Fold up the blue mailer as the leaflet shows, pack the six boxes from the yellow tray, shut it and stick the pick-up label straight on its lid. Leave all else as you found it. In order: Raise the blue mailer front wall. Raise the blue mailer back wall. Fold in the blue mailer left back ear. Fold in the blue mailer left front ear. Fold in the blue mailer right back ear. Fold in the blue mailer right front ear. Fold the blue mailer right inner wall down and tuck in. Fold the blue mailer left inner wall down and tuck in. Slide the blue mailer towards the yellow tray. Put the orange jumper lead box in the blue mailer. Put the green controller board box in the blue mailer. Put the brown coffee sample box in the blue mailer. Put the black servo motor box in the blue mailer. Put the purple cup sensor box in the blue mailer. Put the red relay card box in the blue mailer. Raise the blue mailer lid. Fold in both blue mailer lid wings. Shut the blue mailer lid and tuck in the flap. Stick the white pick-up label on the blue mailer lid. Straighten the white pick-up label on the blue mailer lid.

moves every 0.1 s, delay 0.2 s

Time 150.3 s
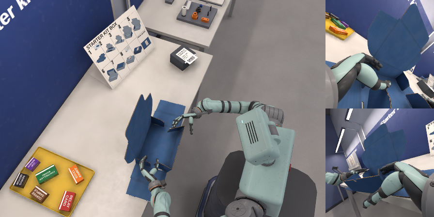C559 R529821410472524407408467520081t513489603i518591603m503590605e633832447 L487813367529510595596495471043t515488604i518432606m506432605e508777255

R498499496499501497500t500505500i500503499m500494500
R497499496499501497500t500506500m500494500
R497499495499500497500m500500501
R497499495498500497500t499505500e496494507
R497499496498501497500t499506500
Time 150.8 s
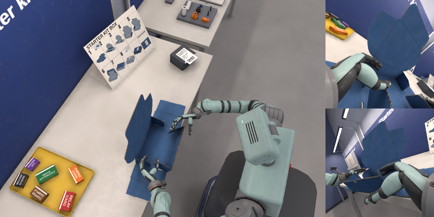C559 R528821409471523407407471521077t513497605i518591603m504583605e632831448 L487813367529510595596495471044t515488604i518432605m506432605e508777255

R498499496499501497500t500506500
R499499497t500506500
R499499498500500499500t500507500
Rt500508500
Rt500510500
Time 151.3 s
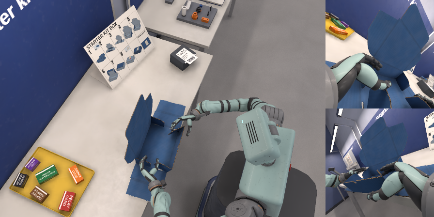C559 R527821407472522407406476523070t513505604i518591603m503584606e631828451 L487813367529510595596495471044t515488604i518432605m506432605e508777255

Rt500509500
Rt500508500m500501500
Rt500507500
Rt500505500
Rt500504500
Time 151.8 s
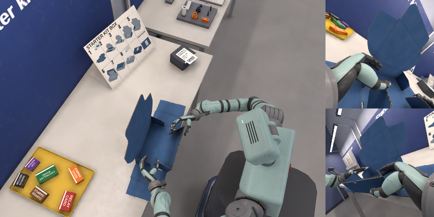C559 R527821407472522407406477523058t513517604i518591603m503585606e631828452 L487813367529510595596495471044t515488604i518432605m506432605e508777255

Rt500503500
hold
Rt500502500
hold
Rt500502500
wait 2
Rt500501500
hold
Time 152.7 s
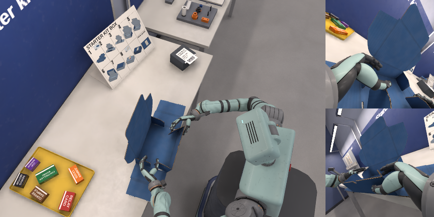C559 R527821407472522407406477523050t513526604i518591603m503585606e631828452 L487813367529510595596495471044t515488604i518432605m506432605e508777255

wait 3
Rt499498500
Rt500503499i500495502m500498500
hold
hold
Rt500502499
Rt500502499i500498501m500497500
hold
Rt500503499i500498501
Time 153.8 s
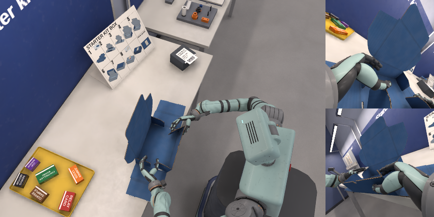C559 R527821407472522407406477523045t513528604i518587605m503585605e631828452 L487813367529510595596495471044t515488604i518432605m506432605e508777255

Rt500504499i500497501
Rt500505499m500498500
Rt501506498i500497501m500497500
Rt501506498i500497501
Rt501507498i500496501m500497500
